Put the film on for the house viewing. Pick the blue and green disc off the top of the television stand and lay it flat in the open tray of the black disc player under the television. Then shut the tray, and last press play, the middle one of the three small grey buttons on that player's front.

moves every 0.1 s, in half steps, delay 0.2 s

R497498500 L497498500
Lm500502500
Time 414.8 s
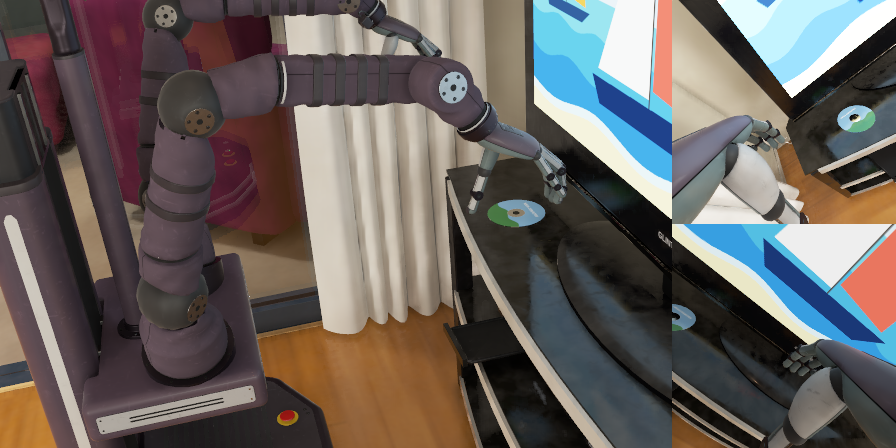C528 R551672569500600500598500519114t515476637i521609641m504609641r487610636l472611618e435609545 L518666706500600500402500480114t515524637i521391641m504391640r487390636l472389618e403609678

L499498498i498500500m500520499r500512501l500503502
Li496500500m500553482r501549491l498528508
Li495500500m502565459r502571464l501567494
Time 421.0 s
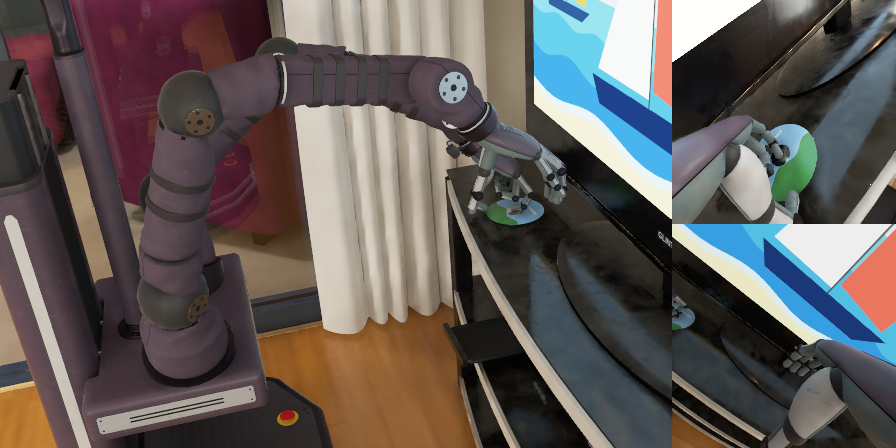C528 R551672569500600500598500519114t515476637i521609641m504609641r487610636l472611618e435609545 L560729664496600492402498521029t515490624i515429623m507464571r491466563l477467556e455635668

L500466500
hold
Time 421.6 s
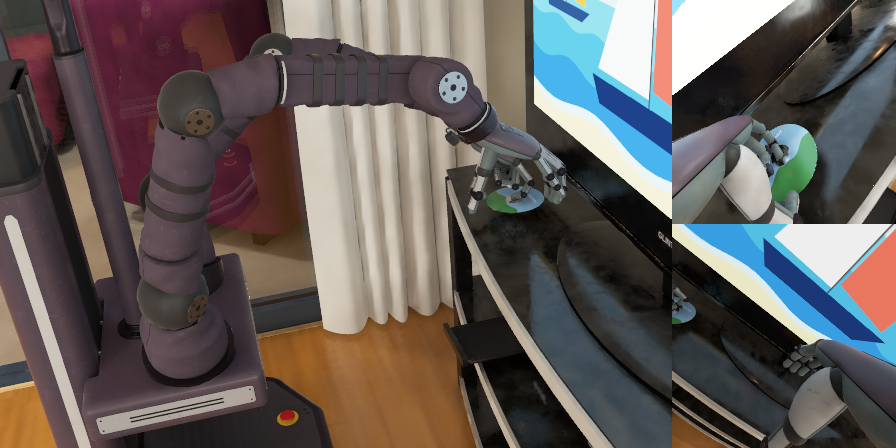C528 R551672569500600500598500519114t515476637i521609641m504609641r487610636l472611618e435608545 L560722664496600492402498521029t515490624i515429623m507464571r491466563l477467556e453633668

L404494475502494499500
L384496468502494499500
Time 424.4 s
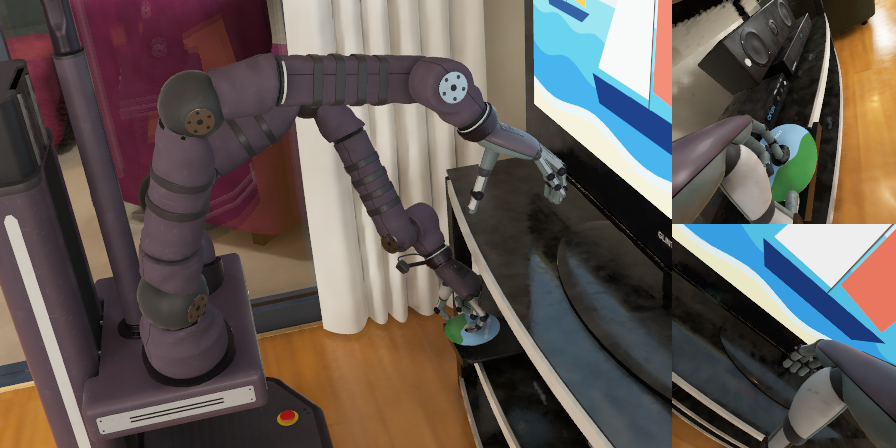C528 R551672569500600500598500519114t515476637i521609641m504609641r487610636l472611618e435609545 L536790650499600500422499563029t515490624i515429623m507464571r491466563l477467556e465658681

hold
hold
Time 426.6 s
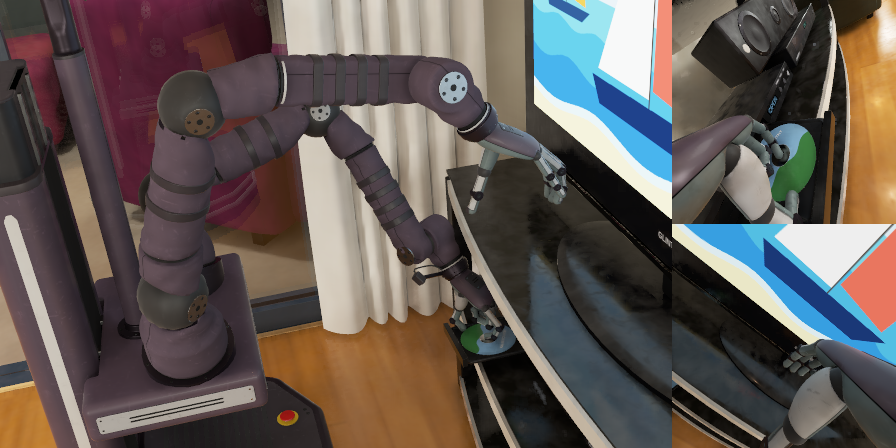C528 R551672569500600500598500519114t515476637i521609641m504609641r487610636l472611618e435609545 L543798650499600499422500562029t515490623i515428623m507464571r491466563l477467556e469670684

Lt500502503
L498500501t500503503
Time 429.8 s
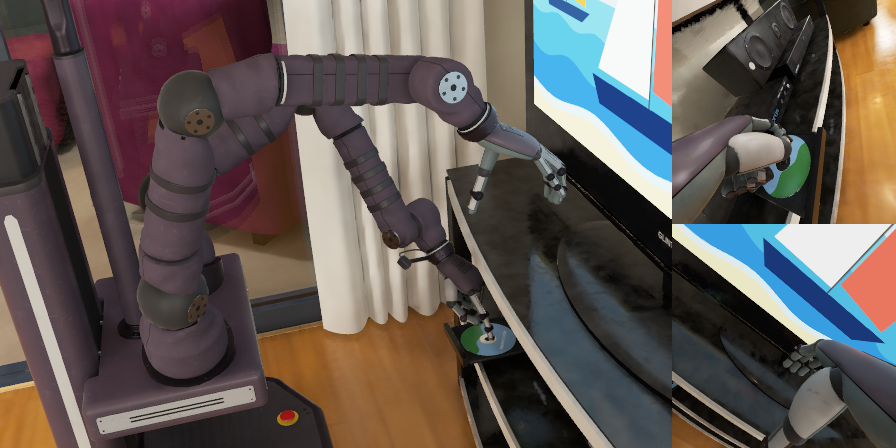C528 R551672569500600500598500519114t515476637i521609641m504609641r487610636l472611618e435609545 L536786649499600499422500562000t535409605i530378638m505469569r491472568l478472564e464656681

L470494497496490491500t500501499e504468443
L452492495492482486500t499501499r500500499e503456422
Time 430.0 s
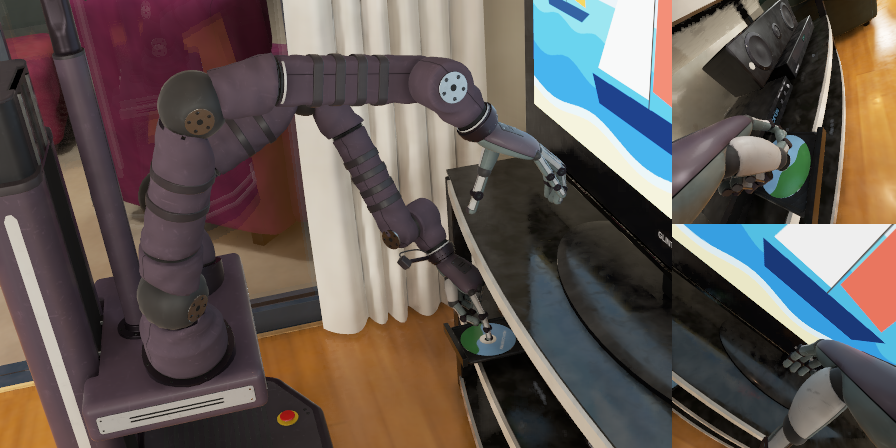C528 R551672569500600500598500519114t515476637i521609641m504609641r487610636l472611618e435609545 L536786649499600499422500562000t535410606i530382640m505469567r491471563l479471559e464656681

L440492496490476480500
L432498497491472477500
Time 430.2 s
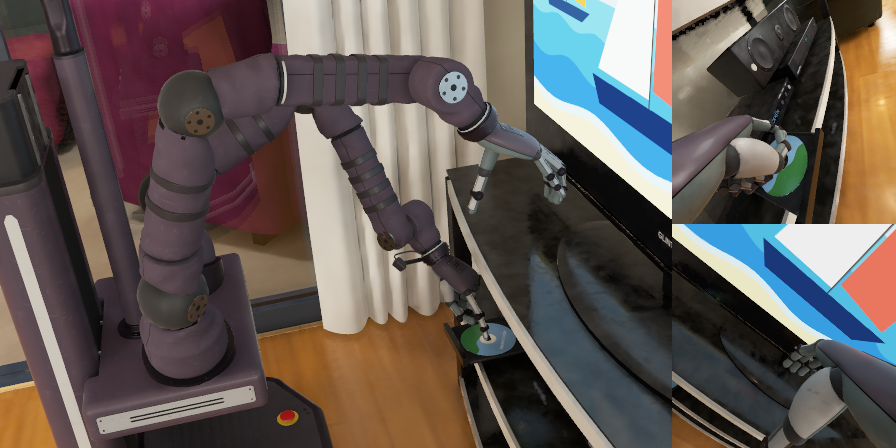C528 R551672569500600500598500519114t515476637i521609641m504609641r487610636l472611618e435609545 L533786648503600497420504560000t535411605i530382640m505469567r492471561l478469556e465654677

L424508493490470473500
L419516489490468473500
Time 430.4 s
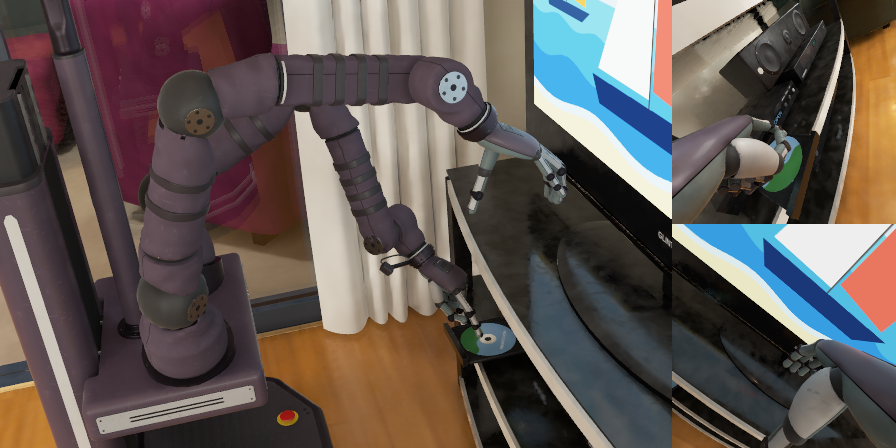C528 R551672569500600500598500519114t515476637i521609641m504609641r487610636l472611618e435608545 L528785648509599494416511553000t534412605i530382640m505469567r491471561l478469556e465650670

L416524486489466474500
L418530485489466474500
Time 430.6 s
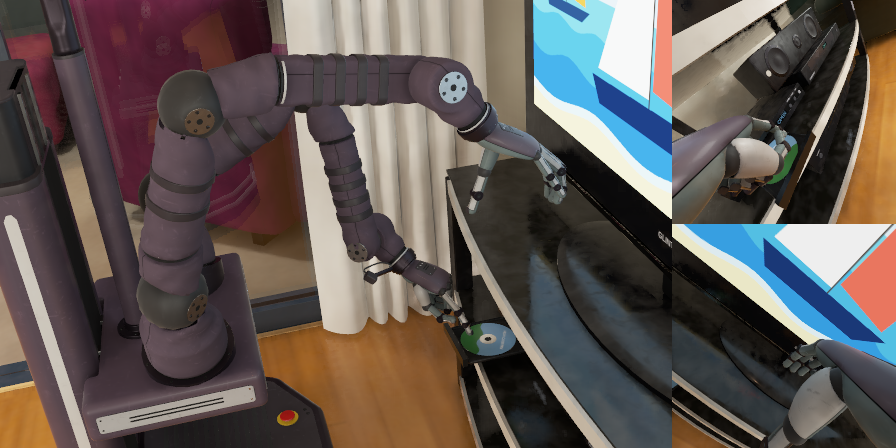C528 R551672569500600500598500519114t515476637i521609641m504609641r487610636l472611618e435608545 L521786647519598492412520544000t534412605i530382640m505469567r491471561l478469556e465648665

L427538484487468472500
L445552485490470473500
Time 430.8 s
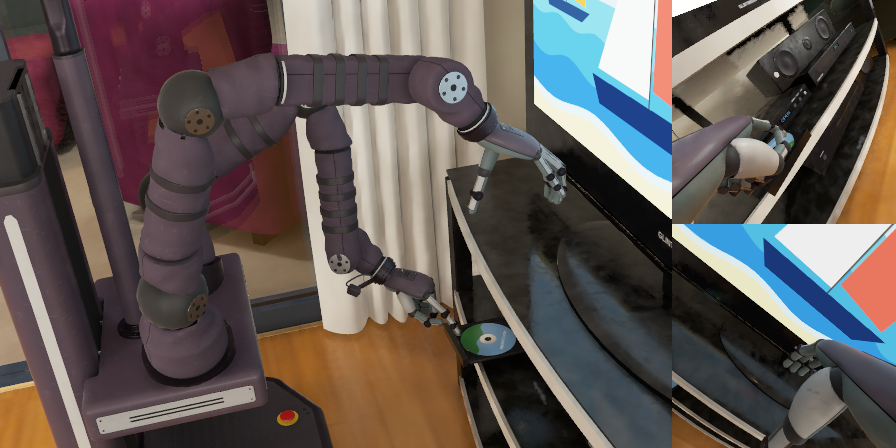C528 R551672569500600500598500519114t515476637i521609641m504609641r487610636l472611618e435608545 L514788646528596491410529533000t534412605i530382640m505469567r491471561l478469556e467651663

L471572487493476476500
L500572490496482483500
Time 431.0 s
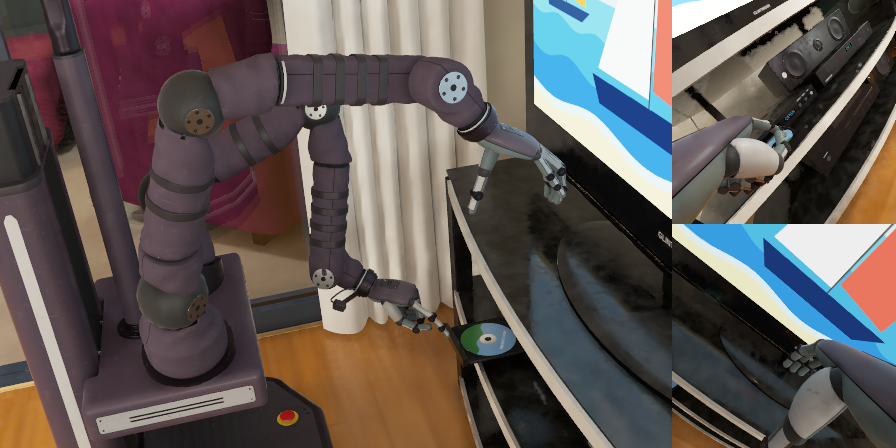C528 R551672569500600500598500519114t515476637i521609641m504609641r487610636l472611618e435608545 L509791644537593491410538523000t534412605i530382640m505469567r491471561l478469556e470657663

L529550499e516570491
L553522506499496496500
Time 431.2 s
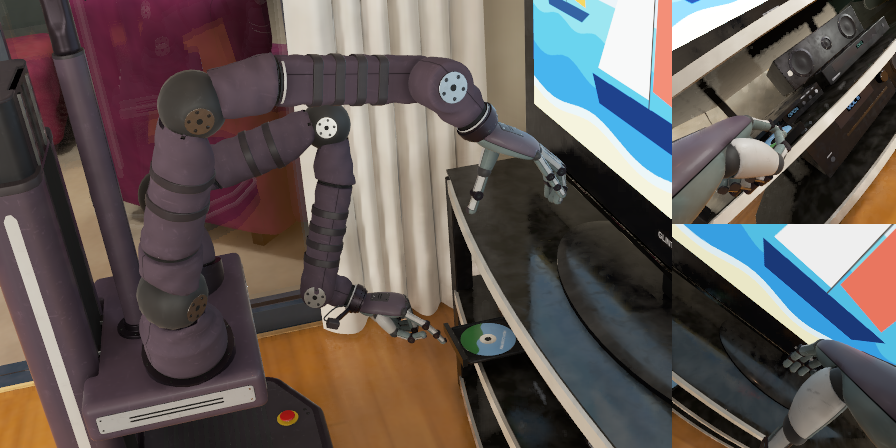C528 R551672569500600500598500519114t515476637i521609641m504609641r487610636l472611618e435608545 L507796644542590492411543517000t534412605i530382640m505469567r491471561l478469556e474668662

L568506513
L582500515
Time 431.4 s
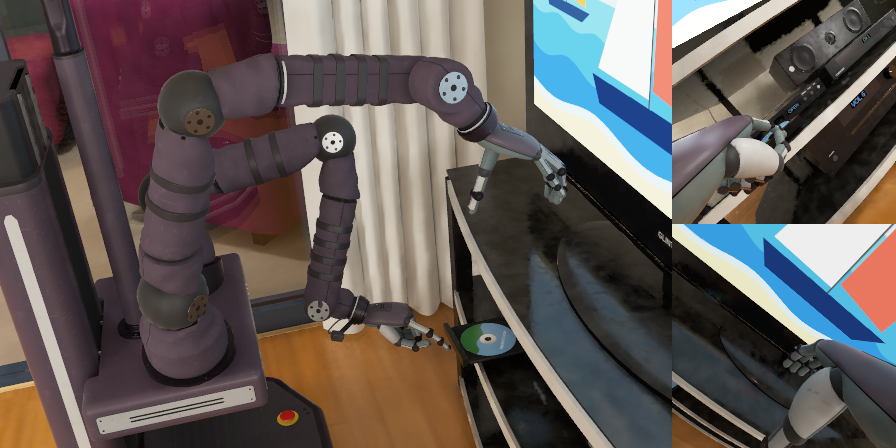C528 R551672569500600500598500519114t515476637i521609641m504609641r487610636l472611618e435608545 L510802644546588493413547513000t534412605i530382640m505469567r491471561l478469556e476676662

L596498517
L606498520
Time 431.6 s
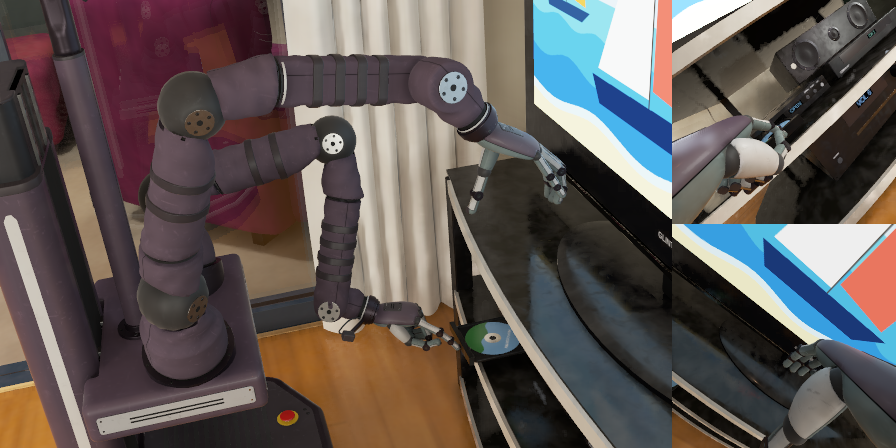C528 R551672569500600500598500519114t515476637i521609641m504609641r487610636l472611618e435609545 L516802645547588493413547513000t534412605i530383641m505469567r491471561l478469556e476676662

L610498523
L602498523i499497499
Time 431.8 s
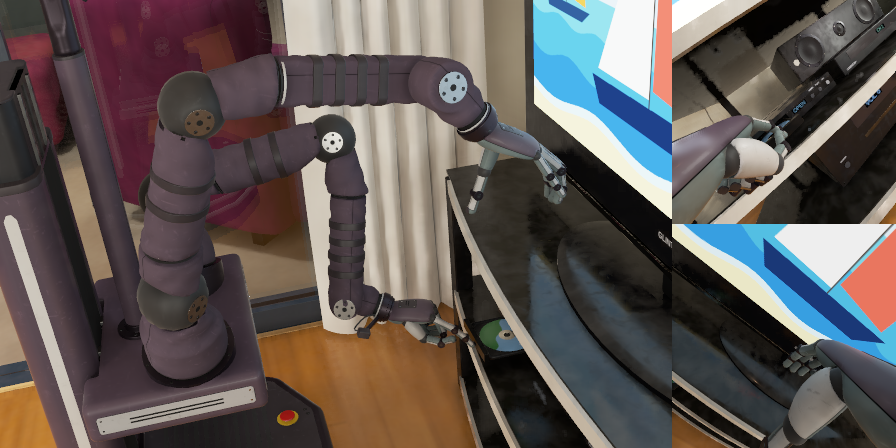C528 R551672569500600500598500519114t515476637i521609641m504609641r487610636l472611618e435609545 L525803646547588493413547513000t534412605i530384641m505469567r491471561l478469556e476676662

L584498518
L565496515i499496498
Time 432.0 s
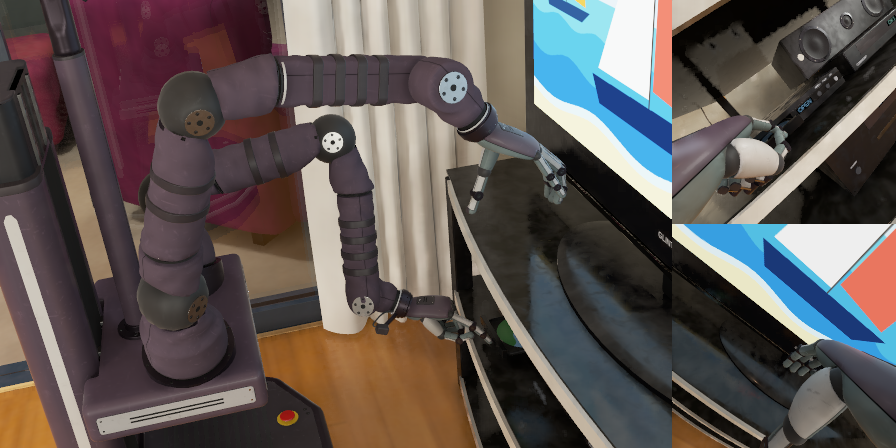C528 R551672569500600500598500519114t515476637i521609641m504609641r487610636l472611618e435609545 L535803648547588493413547513000t534412605i530384641m505469567r491471561l478469556e476676663

L547496511
L530496508
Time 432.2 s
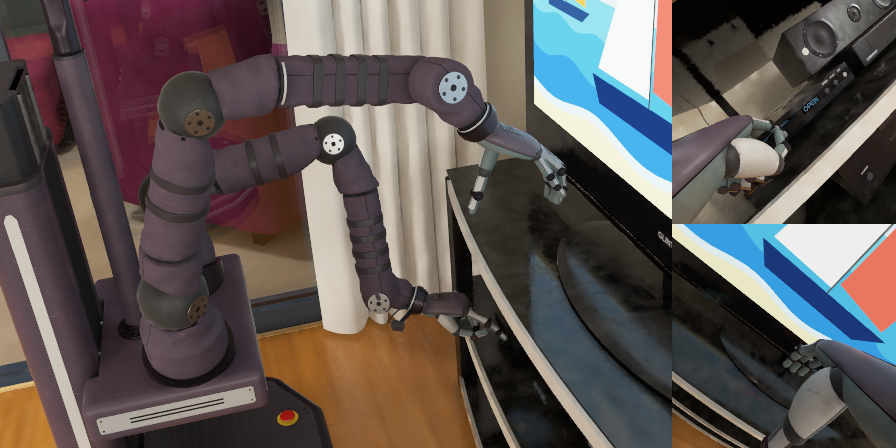C528 R551672569500600500598500519114t515476637i521609641m504609641r487610636l472611618e435609545 L543803650546588493413547514000t534412605i530384641m505469567r491471561l478469556e476677663

Li499497499
hold
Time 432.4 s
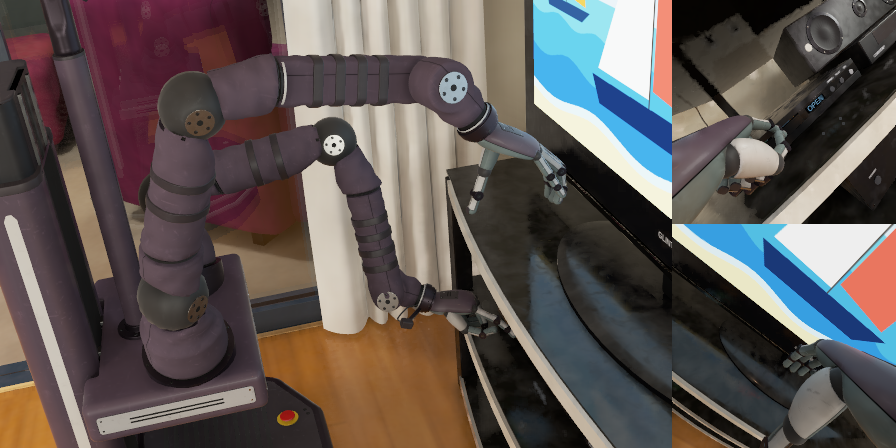C528 R551672569500600500598500519114t515476637i521609641m504609641r487610636l472611618e435609545 L547803651546588493413547513000t534412605i530383640m505469567r491471561l478469556e476678663

L503498500
hold
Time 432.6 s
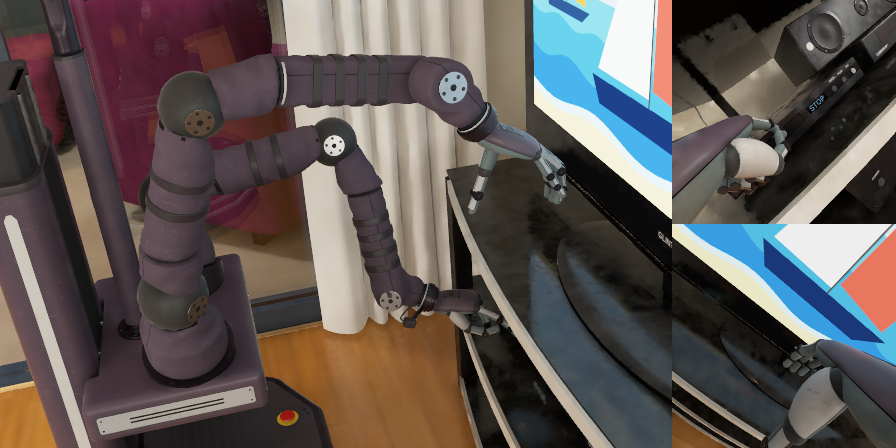C528 R551672569500600500598500519114t515476637i521609641m504609641r487610636l472611618e435609545 L548802651547588493413547514000t534412605i530383640m505469567r491471561l478469556e476678664

hold
L481498487
L463500470i499496499
L459500439i500499500
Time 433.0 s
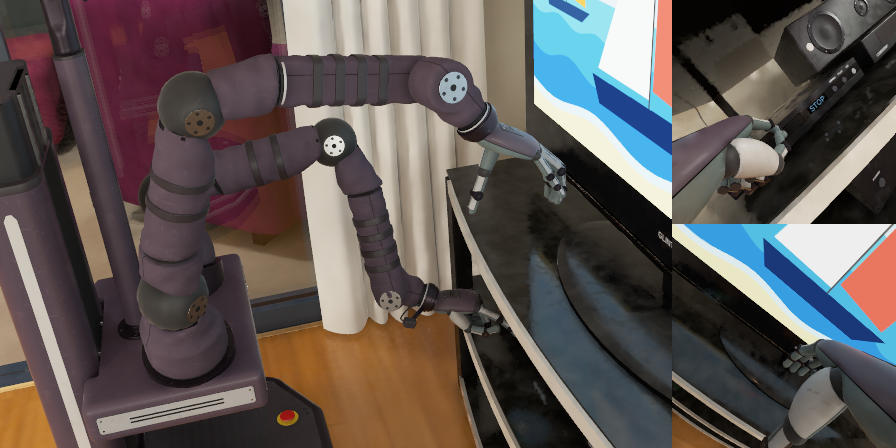C528 R551672569500600500598500519114t515476637i521609641m504609641r487610636l472611618e435609545 L548802651547588493413547514000t534412605i530383640m505469567r491471561l478469556e476678664

L470500416i501502501
L489502395
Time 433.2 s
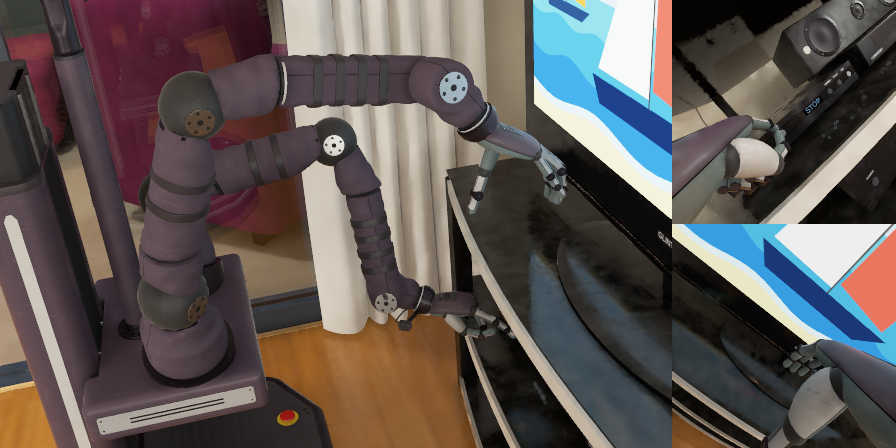C528 R551672569500600500598500519114t515476637i521609641m504609641r487610636l472611618e435609545 L544802648547588493413547513000t534412605i529380639m505469567r491471561l478469556e476678663

L506504385
L516504378i500501500
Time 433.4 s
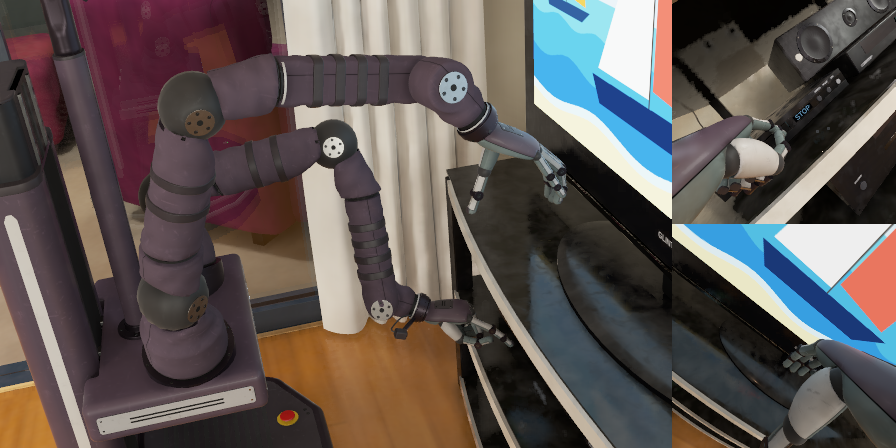C528 R551672569500600500598500519114t515476637i521609641m504609641r487610636l472611618e435609545 L542802640547588493413547513000t534412605i529381640m505469567r491471561l478469556e477677659

L520502377
L520500377
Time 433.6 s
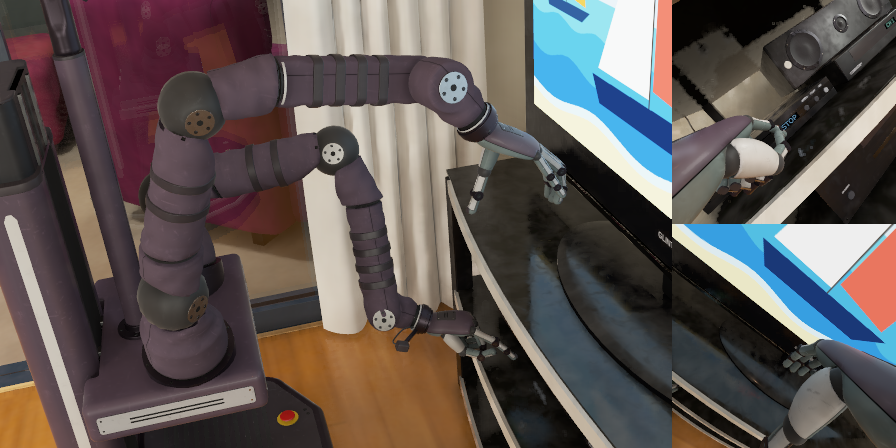C528 R551672569500600500598500519114t515476637i521609641m504609641r487610636l472611618e435609545 L543803629547588493413547513000t534412605i530382640m505469567r491471561l478469556e477678653

L524500382
L536500406
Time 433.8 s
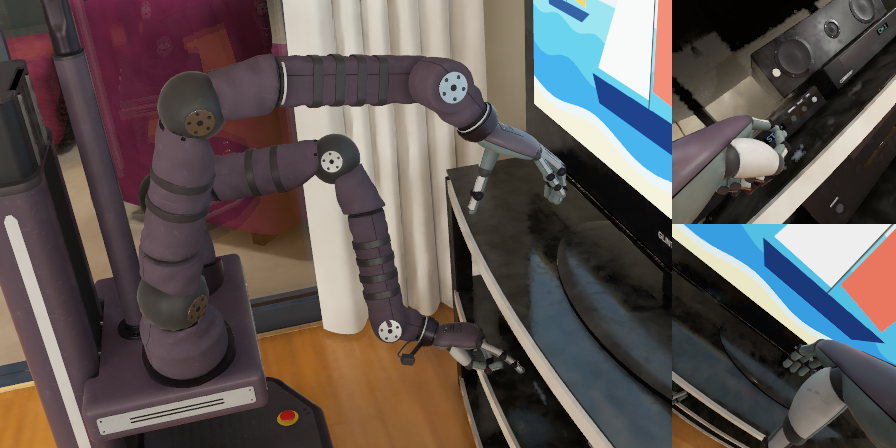C528 R551672569500600500598500519114t515476637i521609641m504609641r487610636l472611618e435609545 L545804621546588493413547513000t534412605i530383640m505469567r491471561l478469556e477680646

L548500433
L548500468
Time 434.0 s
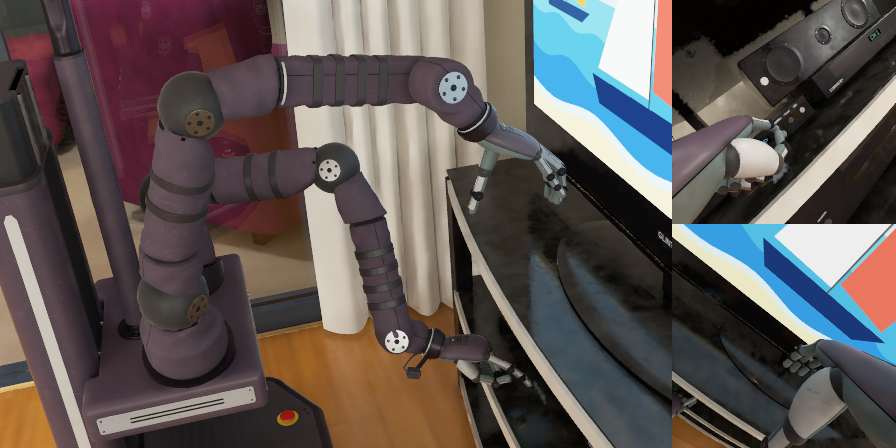C528 R551672569500600500598500519114t515476637i521609641m504609641r487610636l472611618e435609545 L547804607546588493413547513000t534412605i530383640m505469567r491471561l478469556e477681639

L542498490
L532496504
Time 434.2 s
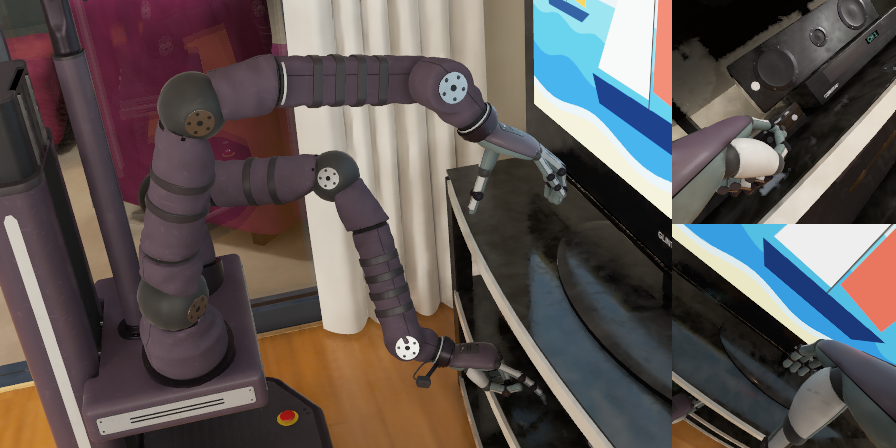C528 R551672569500600500598500519114t515476637i521609641m504609641r487610636l472611618e435609545 L552804602546588494413547513000t534412605i530383640m505469567r491471561l478469556e476684635

L527496507
L516498506
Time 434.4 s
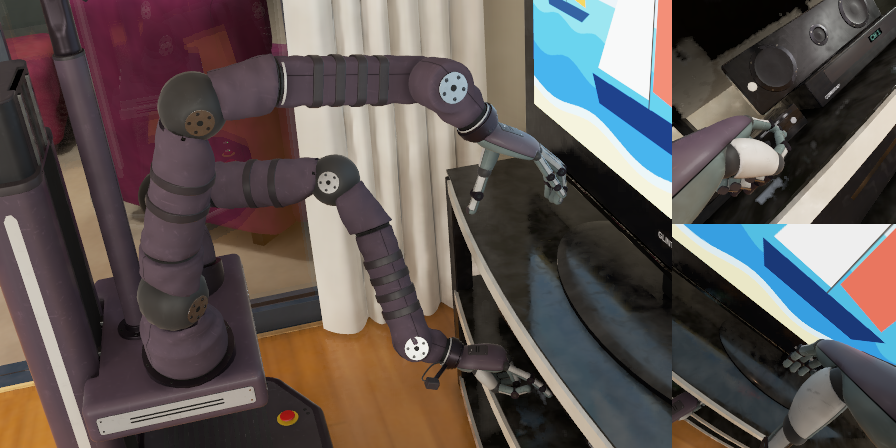C528 R551672569500600500598500519114t515476637i521609641m504609641r487610636l472611618e435609545 L555804601546588494413547513000t534412605i530383640m505469567r491471561l478469556e476685634

hold
hold
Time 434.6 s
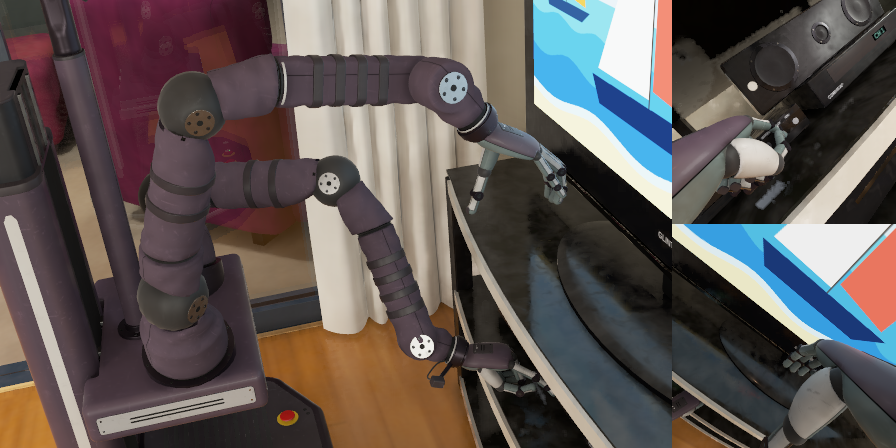C528 R551672569500600500598500519114t515476637i521609641m504609641r487610636l472611618e435609545 L558804602546588493413547513000t534412605i530384640m505469567r491471561l478469556e476686634

Li499496499
Li498495499
L498498504i498494498
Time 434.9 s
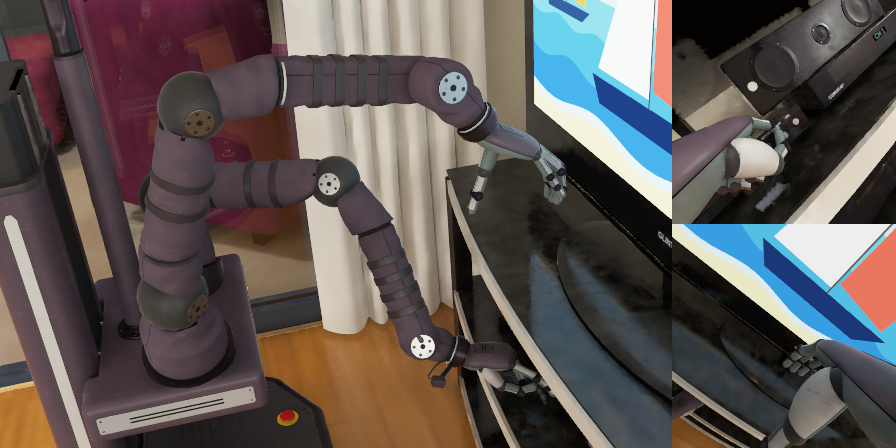C528 R551672569500600500598500519114t515476637i521609641m504609641r487610636l472611618e435609545 L558804602547588493413547514000t534412605i530387641m505469567r491471561l478469556e476686634

L477494502i498492498
L450488502i498492497
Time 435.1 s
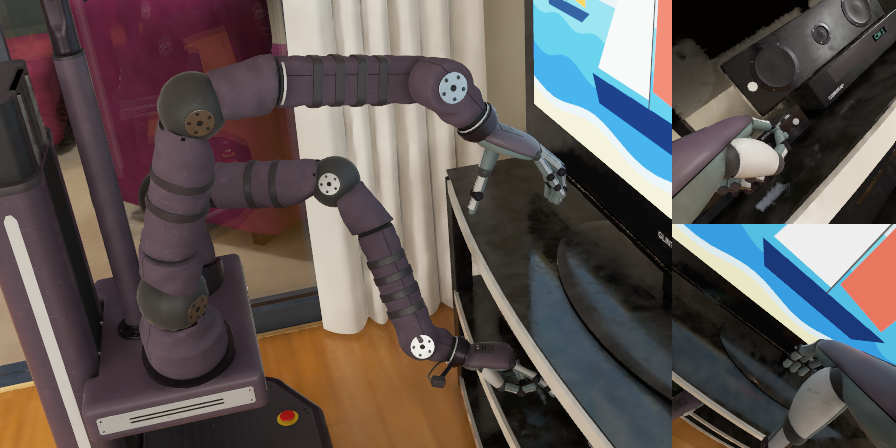C528 R551672569500600500598500519114t515476637i521609641m504609641r487610636l472611618e435609545 L558804602547588493413547514000t534412605i530387642m505469567r491471561l478469556e476686634

L418480512
L400474532i501501500
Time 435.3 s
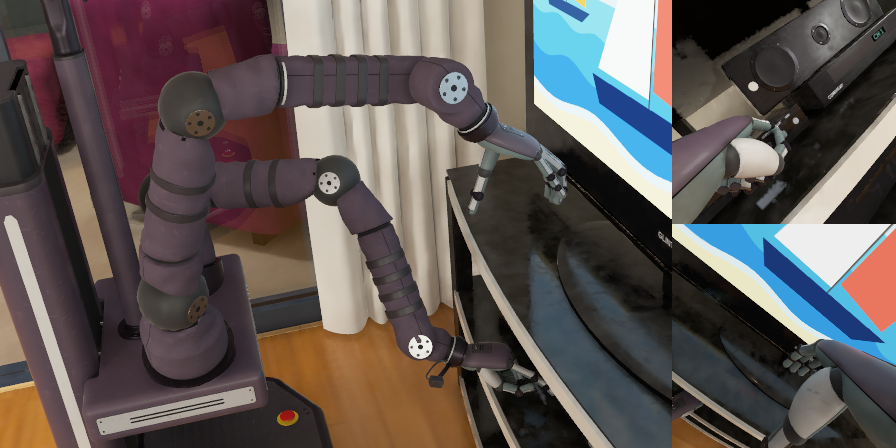C528 R551672569500600500598500519114t515476637i521609641m504609641r487610636l472611618e435609545 L556804602547588493413547514000t534412605i529381640m505469567r491471561l478469556e476686634

L400468559i501503501
L409466580i501504501
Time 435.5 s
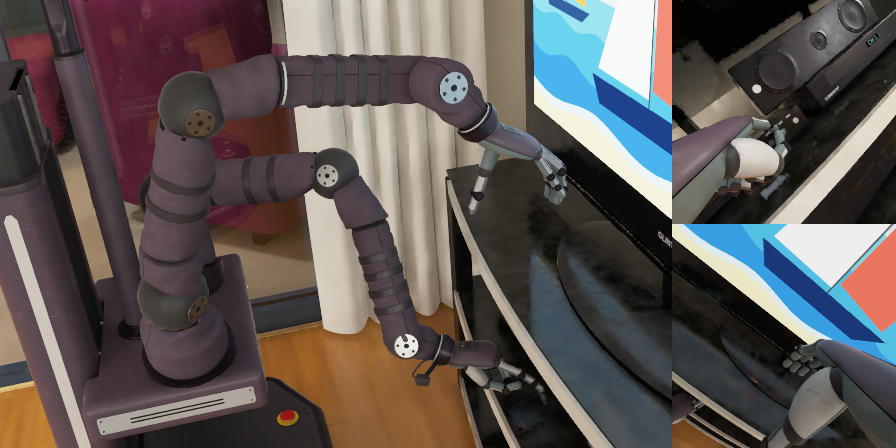C528 R551672569500600500598500519114t515476637i521609641m504609641r487610636l472611618e435609545 L548802603547588493413547513000t534412605i528378639m505469567r491471561l478469556e476682635

R498498501 L420464594
L423464599
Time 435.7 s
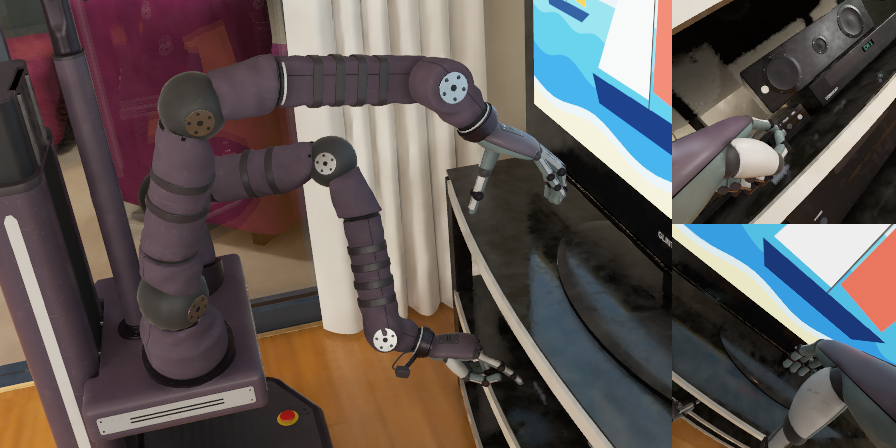C528 R551672569500600500598500519114t515476637i521609641m504609641r487610636l472611618e435609545 L539799609547588493413547513000t534412605i529381640m505469567r491471561l478469556e476677637

L424462601
L424464601
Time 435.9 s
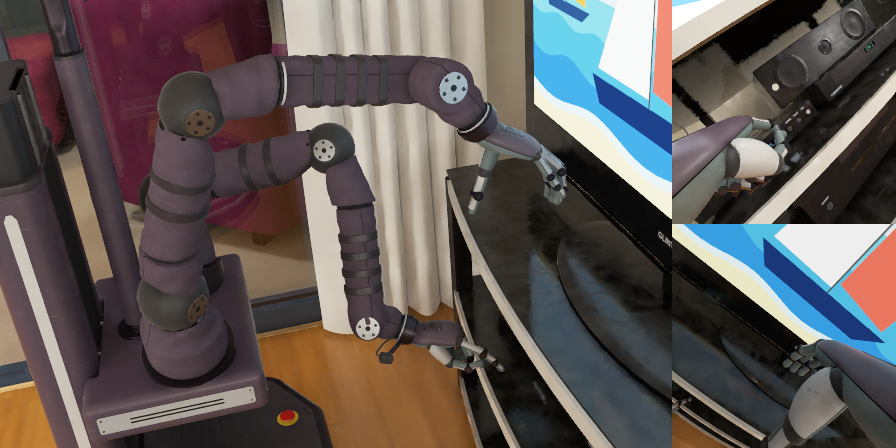C528 R551672569500600500598500519114t515476637i521609641m504609641r487610636l472611618e435609545 L532796617547588494413547513000t534412605i529383640m505469567r491471561l478469556e475672642

L425464598
L430466594
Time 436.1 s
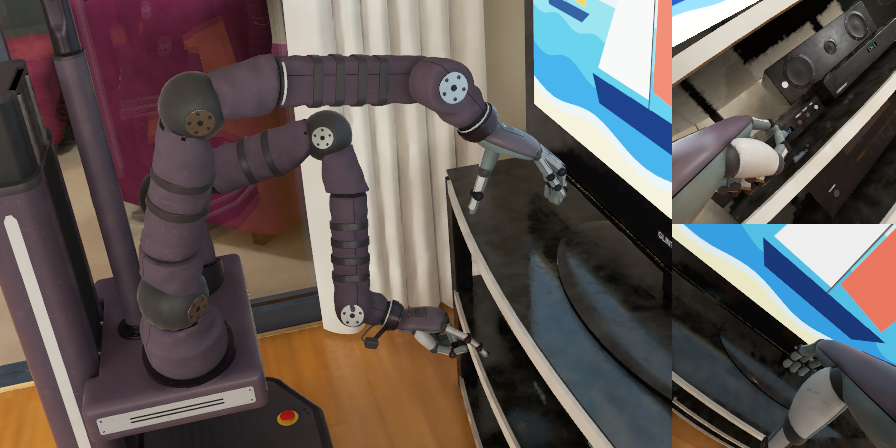C528 R551672569500600500598500519114t515476637i521609641m504609641r487610636l472611618e435609545 L526792626547588493413547513000t534412605i529383640m505469567r491471561l478469556e475668647

L441470579
L456478559
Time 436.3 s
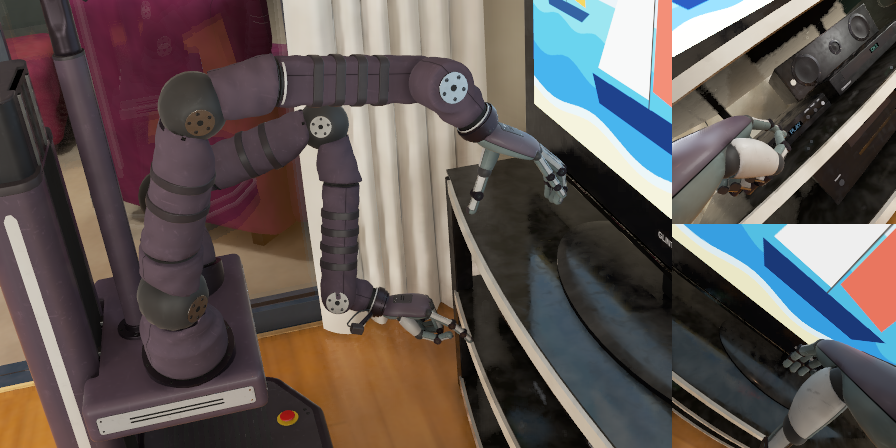C528 R551672569500600500598500519114t515476637i521609641m504609641r487610636l472611618e435609545 L519789635547588493413547513000t534412605i529383640m505469567r491471561l478469556e473664653

L474486533
L489494515
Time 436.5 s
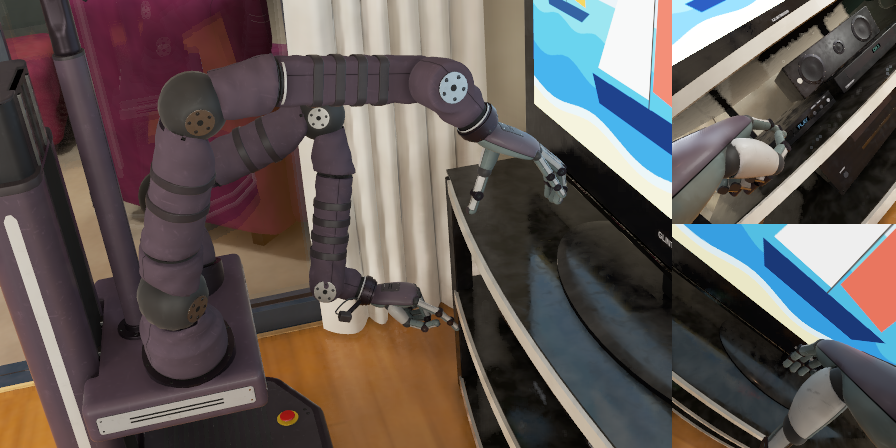C528 R551672569500600500598500519114t515476637i521609641m504609641r487610636l472611618e435609545 L515787641547588493413547513000t534412605i529383640m505469567r491471561l478469556e472661658

hold
hold
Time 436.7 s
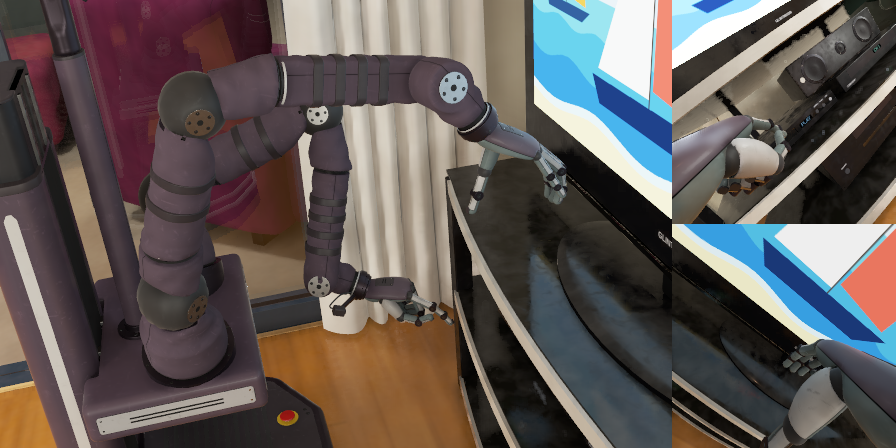C528 R551672569500600500598500519114t515476637i521609641m504609641r487610636l472611618e435609545 L512786644546588493413547513000t534412605i529383640m505469567r491471561l478469556e471659660

hold
hold
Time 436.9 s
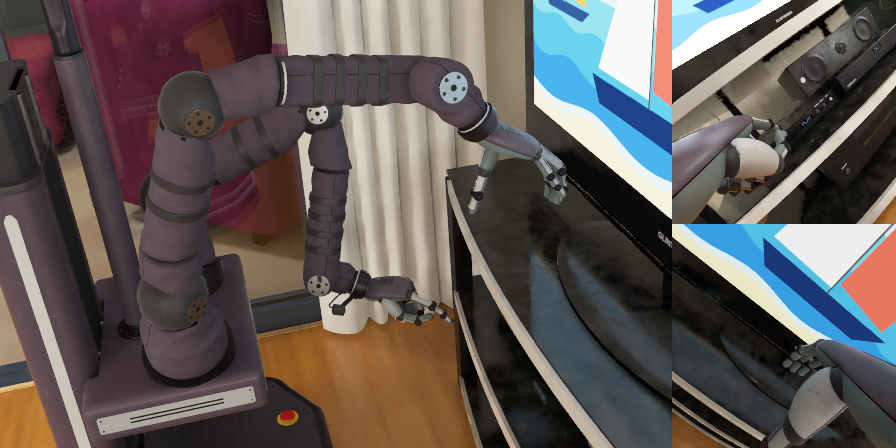C528 R551672569500600500598500519114t515476637i521609641m504609641r487610636l472611618e435609545 L511786645546588493413547513000t534412605i529383640m505469567r491471561l478469556e471659661

hold
hold
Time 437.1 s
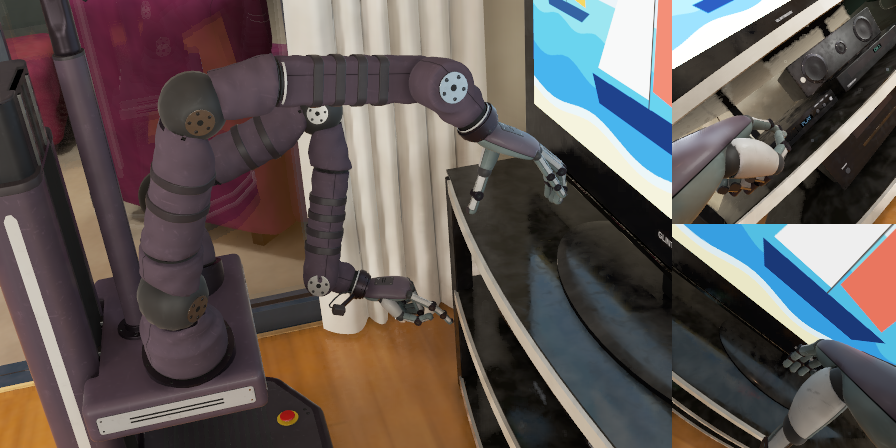C528 R551672569500600500598500519114t515476637i521609641m504609641r487610636l472611618e435609545 L511786645546588493413547513000t534412605i529383640m505469567r491471561l478469556e471659661

L500500500
hold
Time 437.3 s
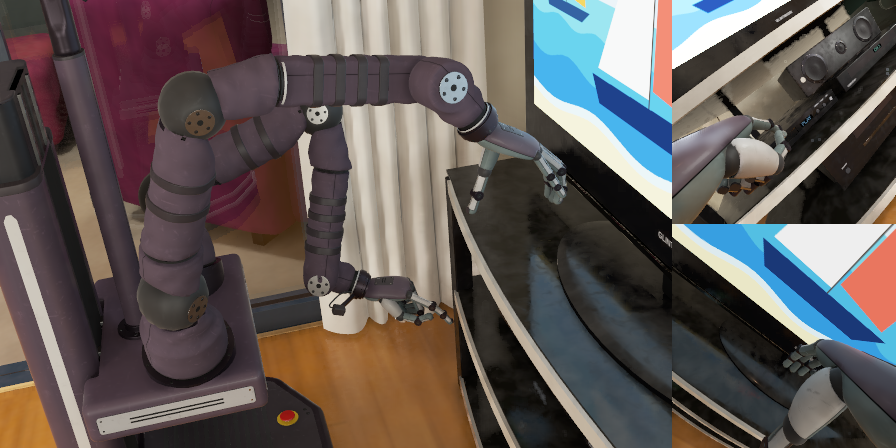C528 R551672569500600500598500519114t515476637i521609641m504609641r487610636l472611618e435609545 L511786645546588493413547513000t534412605i529383640m505469567r491471561l478469556e471659661

hold
hold
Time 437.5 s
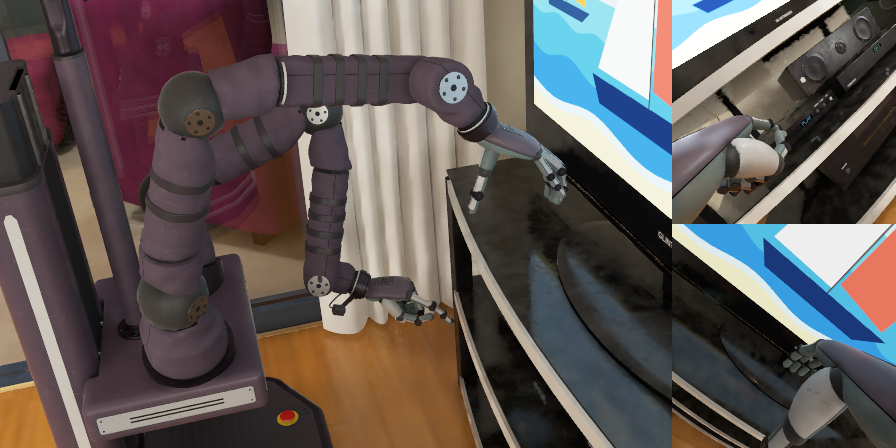C528 R551672569500600500598500519114t515476637i521609641m504609641r487610636l472611618e435609545 L512786645546588493413547513000t534412605i529383640m505469567r491471561l478469556e471659661

done
